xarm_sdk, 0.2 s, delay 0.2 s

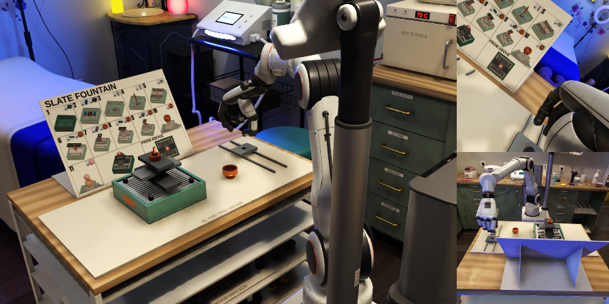R 655 -266 86, -2 4 -100, 100 5 -1, 25, tips 23 35 155, 23 99 157, 9 62 105, -14 57 94, -30 55 85. Base. Camera -447 727 740, 68 -59 -43, -67 -74 -5
arm.set_servo_cartesian([655.0, -266.4, 86.1, -179.2, -2.3, 93.0])
arm.set_gripper_position(153)
arm.move_thumb(23.4, 34.6, 155.0)
arm.move_index(23.4, 99.1, 156.7)
arm.move_middle(9.1, 61.9, 105.2)
arm.move_ring(-13.8, 56.7, 93.8)
arm.move_little(-30.2, 55.1, 84.8)
base.move(0.0, 0.0, 0.0)

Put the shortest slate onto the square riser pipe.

arm.set_servo_cartesian([657.6, -292.1, 43.4, -179.4, -0.1, 87.9])
arm.set_gripper_position(155)
arm.move_thumb(23.0, 33.8, 154.3)
arm.move_index(23.3, 99.1, 156.6)
arm.move_middle(9.1, 61.8, 106.1)
arm.move_little(-29.5, 55.1, 84.2)
